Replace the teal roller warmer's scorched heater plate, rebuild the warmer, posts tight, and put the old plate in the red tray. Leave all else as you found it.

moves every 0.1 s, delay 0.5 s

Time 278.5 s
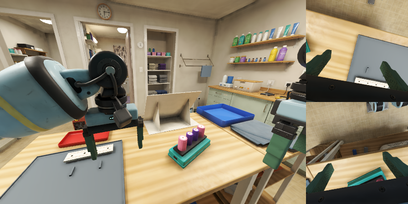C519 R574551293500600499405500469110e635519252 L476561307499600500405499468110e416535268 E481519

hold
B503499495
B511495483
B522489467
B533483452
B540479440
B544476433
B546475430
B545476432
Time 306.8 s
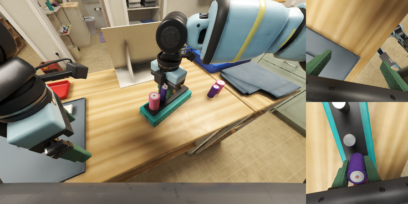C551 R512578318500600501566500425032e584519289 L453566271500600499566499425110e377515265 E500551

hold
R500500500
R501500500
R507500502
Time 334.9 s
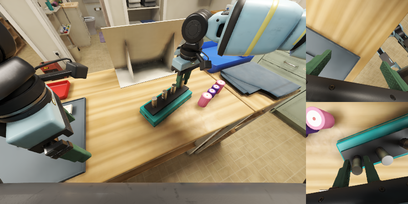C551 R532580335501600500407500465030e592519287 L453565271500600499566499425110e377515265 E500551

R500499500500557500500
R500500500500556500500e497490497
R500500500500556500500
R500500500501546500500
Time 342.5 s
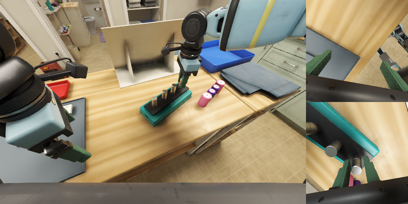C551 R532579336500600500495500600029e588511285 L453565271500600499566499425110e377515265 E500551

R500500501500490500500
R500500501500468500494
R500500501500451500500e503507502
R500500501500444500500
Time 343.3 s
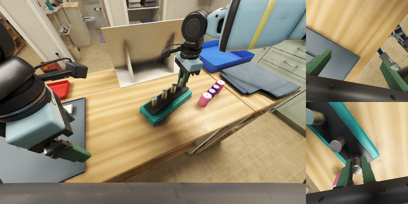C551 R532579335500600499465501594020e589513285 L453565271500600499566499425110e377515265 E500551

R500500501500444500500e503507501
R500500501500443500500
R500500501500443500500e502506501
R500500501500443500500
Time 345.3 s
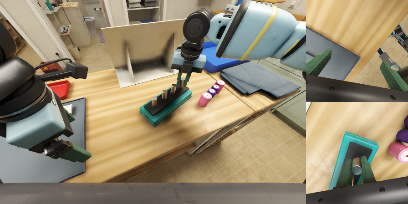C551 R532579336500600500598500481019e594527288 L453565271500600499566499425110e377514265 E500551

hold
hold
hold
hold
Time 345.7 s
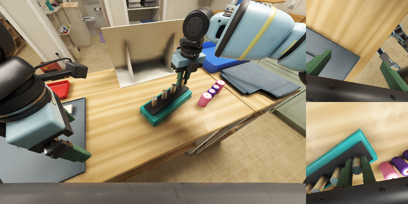C551 R532579336500600500594500533019e593529289 L453566271500600499566499425110e377515265 E500551

R499501500
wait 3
R500496500
R501492499500501500500
R504487496500505500500
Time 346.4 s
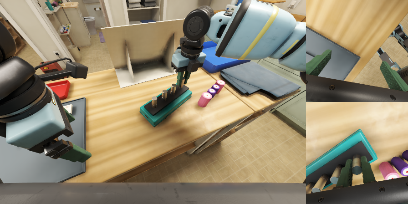C551 R532578336500600501594500533019e593529289 L453566271500600499566499425110e377515265 E500551

R510487489500512500500
R519491478500525500500e526492486
R527499468500536500500e536494480
R528507466500541500500e536499479
R525516469499542500500e532503480
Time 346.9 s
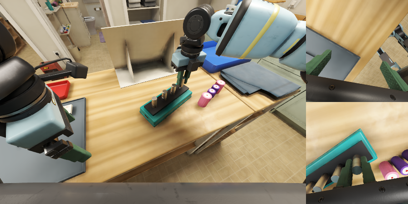C551 R532577336500600501594500533019e593528288 L453566271500600499566499425110e377515265 E500551

R518526477499542500500e524507485
R513535484499541500500e518514490
R509537490499534500500e511516495
R506533493499525500500e507512497
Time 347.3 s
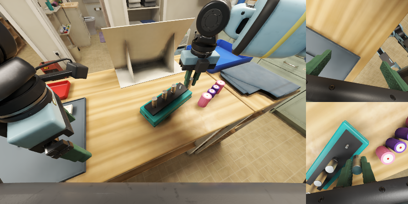C551 R540574327500600502600500499019e603525283 L453566271500600499566499425110e377515265 E500551

R503522497500514500500
R501514499
R500507500
hold
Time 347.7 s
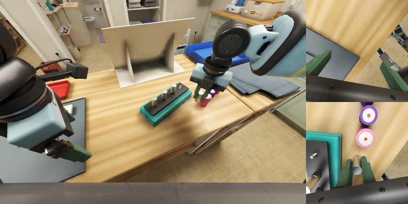C551 R548584317500600501581500442019e614529276 L453566271500600499566499425110e377515265 E500551

hold
R500500501500500500517
hold
hold
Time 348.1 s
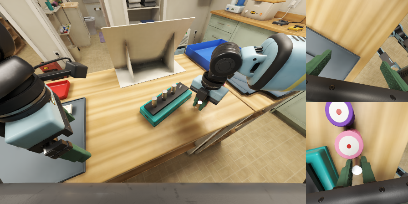C551 R550594314501600500565500424019e616532275 L453565271500600499566499425110e377515265 E500551

hold
R500496499
R500489499
R500478500500501500500
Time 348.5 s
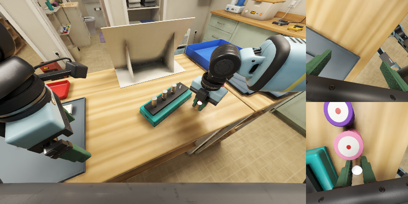C551 R550595315500600500565500424035e616533276 L453565271500600499566499425110e377515265 E500551

R499467500500504500500
R498465501500513500500
R497473501500525500500e496483499
R496481501500535500503e496484499
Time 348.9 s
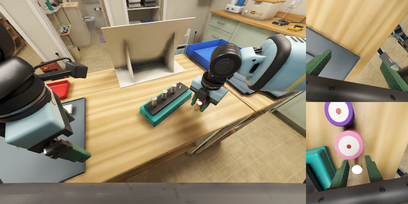C551 R550593314501600500565500424036e616532275 L453565271500600499566499425110e377515265 E500551

R496485501500539500500e495487500
R496486501500541500496e496490500
R496486501500541500500e495489500
R495487502500541500500e493488501
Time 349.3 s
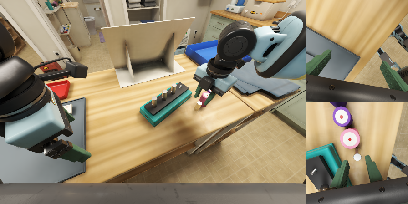C551 R549581315500600500554500416036e615528275 L453565271500600499566499425110e377515265 E500551

R494489503500541500500e492489502
R492491504500542500500e491490503
R491494505500542500500e490490503
R490496505500541500503e489491504
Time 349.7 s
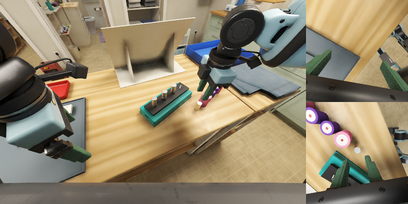C551 R547573315501600500491501400035e613521275 L453565271500600499566499425110e377515265 E500551

R488496505500541500500e487491505
R486498505500541501500e485491506
R486500506500541501496e486492505
R486500507500541500500e485492505
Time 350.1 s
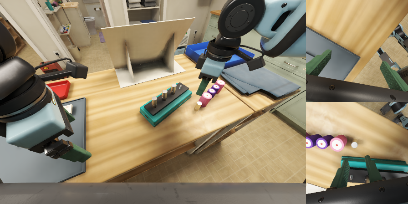C551 R544570316501600500441501419035e610517275 L453566271500600499566499425110e377515265 E500551

R486501507500541500500e483492506
R485500507500542500500e484492505
R486500506500542500500e484492504
R486500506500541500500e484491503
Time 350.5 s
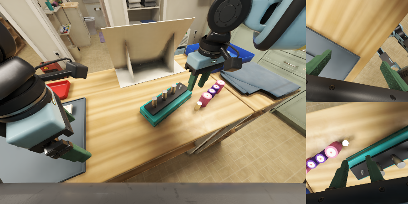C551 R539569318500600499405500467038e605513277 L453566271500600499566499425110e377515265 E500551

R486500506500541500500
R485499507501541500500
R486500507501541500500
R487500506500539500500e483492502
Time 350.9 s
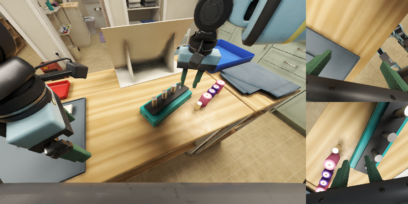C551 R532569321500600499404500528034e598510280 L453566271500600499566499425110e377515265 E500551

R488501505500536500500e484492501
R490500504500527501500
R496500502500513501500
hold
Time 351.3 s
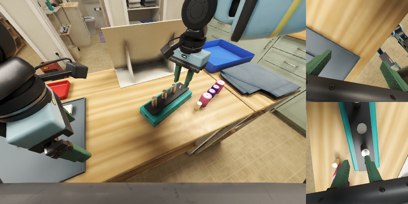C551 R525569325500600500444500583034e589506282 L453566271500600499566499425110e377515265 E500551

R500500500
hold
R499505500500499500503
R500513500
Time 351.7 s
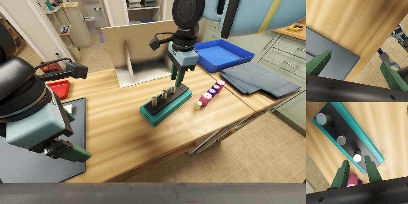C551 R522569327499600499479501598034e585504282 L453566271500600499566499425110e377515265 E500551

R501519500500500499497
R501520500
R500519500
R500516499
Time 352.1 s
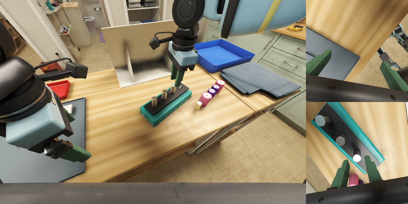C551 R521569327499600499479500598034e584504282 L453565271500600499566499425110e377515265 E500551

R500512499
hold
hold
R500500500500500501480
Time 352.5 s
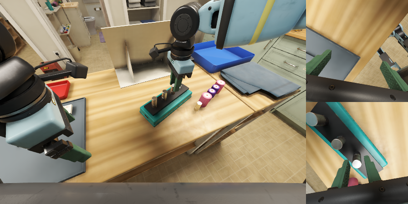C551 R522577327500600499479501598032e584508284 L453565271500600499566499425110e377515265 E500551

Re499497499
R500500500500500500500
hold
R500499500500496500500
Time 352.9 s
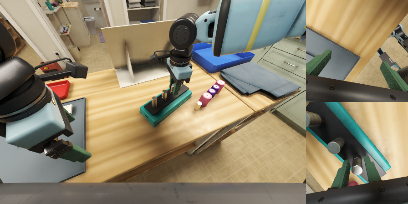C551 R522581326500600499479501598032e584509285 L453565271500600499566499425110e377515265 E500551

R500499500500477500500
R500499500500456499490
R500499500500446500500e503510504
R500499500500444500500
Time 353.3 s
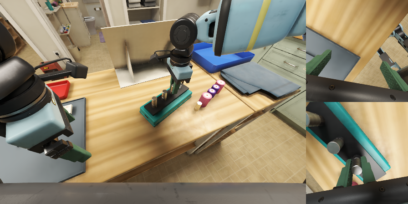C551 R522581327499600500479500598019e584508285 L453565271500600499566499425110e377515265 E500551

R500499499500444500500e503509503
R500499499500444500500
R500499499500443500500e503508502
R500499499500443500500
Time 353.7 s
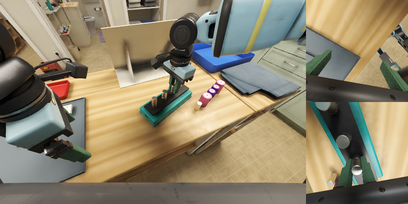C551 R521581326499600499440500580019e585511285 L453565271500600499566499425110e377515265 E500551

R500499499500444500500
R500499499500444500500e503506501
R500499500500444500500
R501499500500444500500
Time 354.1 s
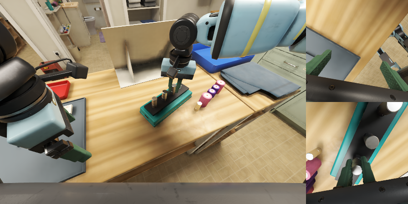C551 R522581326500600499400500510019e587515287 L453566271500600499566499425110e377515265 E500551

R501499500500444500500e503507501
R501499500500443500500
R501499500500443500500e502506501
R501499500500444500500
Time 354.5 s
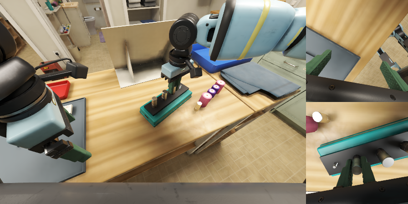C551 R522581326501600499426500433019e588519288 L453566271500600499566499425110e377515265 E500551

R501499501500444500500e502507501
R501499501500444500500
R501499501500444500500e502504500
R501499501500444500500
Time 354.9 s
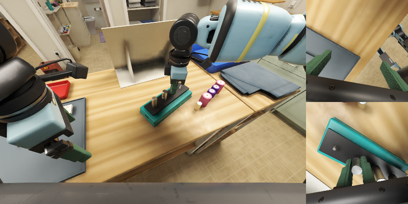C551 R522581326501600500501500400019e589522289 L453566271500600499566499425110e377515265 E500551

R501499501500444500500e501506501
R501499501500444500500e500504501
R501499501500444500500
R501499501500447500500e500504501
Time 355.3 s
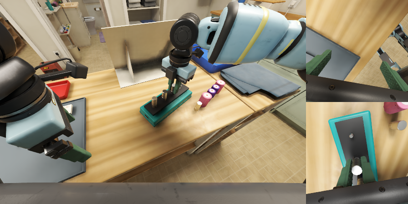C551 R522580327501600501574500433019e590526289 L453566271500600499566499425110e377515265 E500551

R500499501500467500500
R500500501500488500500
hold
hold
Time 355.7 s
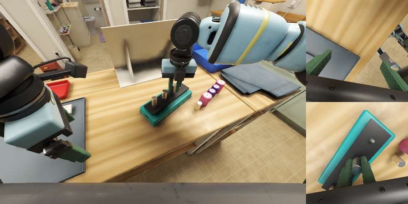C551 R522580327500600501600500510019e590528290 L453565271500600499566499425110e377515265 E500551

R500500501500500500514
R500500501500500500510
R500500501
hold
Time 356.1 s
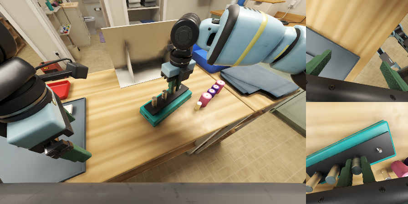C551 R522581327500600501588500548019e590529290 L453566271500600499566499425110e377515265 E500551

R500500500500504500500
R500500500500524500500
R500500500500544500500e500495499
R500500500500554500500
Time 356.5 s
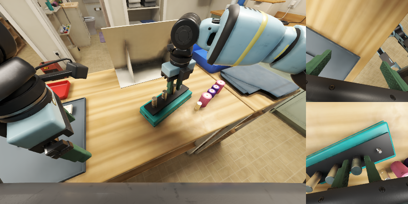C551 R522580327499600501587500548029e590529290 L453566271500600499566499425110e377515265 E500551

R499500500500556500500e499494499
R499500499500557500500
R500499500500556500500e500492498
R500500500500556500500
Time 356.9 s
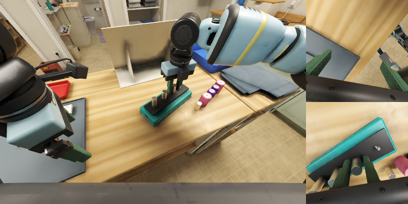C551 R522580327500600501596500527029e590529290 L453566271500600499566499425110e377515265 E500551

R500500500500556500500e499491498
R500500500500556500500
R500500500500557500500
R500500500500557500500e499492498
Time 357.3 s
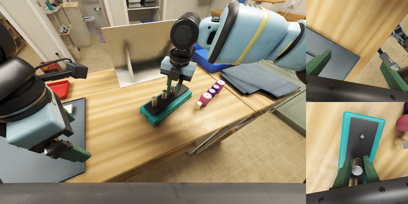C551 R522580327500600501585500447029e590527289 L453566271500600499566499425110e377515265 E500551

R500500500500556500500
R500499500500556500500e498491498
R500500500500556500500
R500500500500556501500e497490498
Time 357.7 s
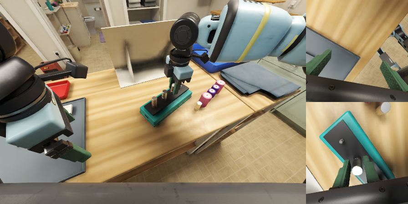C551 R523580327501600501518500402029e589523289 L453566271500600499566499425110e377515265 E500551

R500500500500556500500
R500499500500557500500
R500500500500557500500e497492498
R501500500500556500500
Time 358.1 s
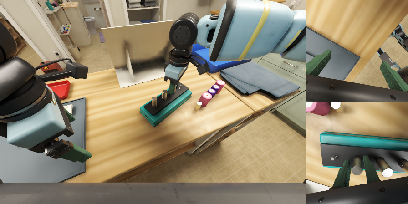C551 R522580326501600500431501427029e588520288 L453566271500600499566499425110e377515265 E500551

R500499500500556500500e498489496
R500499499500556500500
R500500500500556500500e497489496
R500500500500556500500
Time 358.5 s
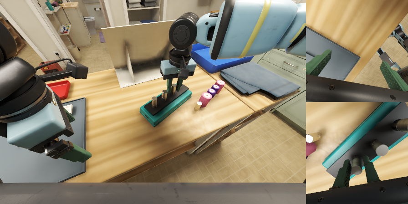C551 R522580326500600499400500492029e587517288 L453566271500600499566499425110e377515265 E500551

R500500500501553500500
R500500500500533500500
R500500500500512500500e498496499
hold
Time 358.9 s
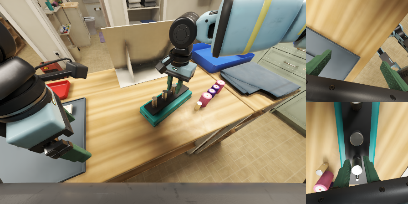C551 R522580326500600499434501575029e586511286 L453566271500600499566499425110e377515265 E500551

R499500500500500500487
hold
hold
hold
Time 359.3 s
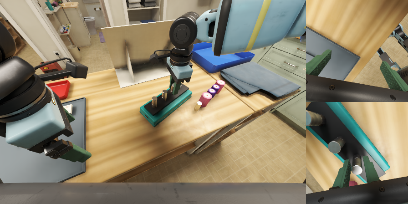C551 R522580327499600499479500598029e585509285 L453565271500600499566499425110e377515265 E500551

R500499500500496500500
R500500500500476500495
R500500500500456500500e504508502
R500500500500446500500
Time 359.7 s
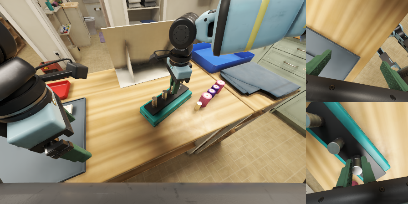C551 R521580327500600499479500598020e584509285 L453566271500600499566499425110e377515265 E500551

R500500500500444500500e504510503
R500500500500444500500
R500500500500444500500e504508502
R500500500500444500500
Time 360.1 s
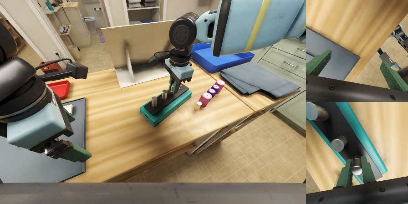C551 R521580326500600499457500590020e585510285 L453566271500600499566499425110e377515265 E500551

R500500500500443500500
R500500500500443500500e503509502
R500500500500444500500
R500500500500444500500e502508502
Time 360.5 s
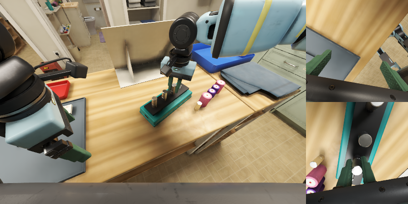C551 R522580326500600499405500530020e587514287 L453565271500600499566499425110e377515265 E500551

R500500500500444500500
R501500501500444500500e502505501
R501500501500444500500
R500500501500443500500
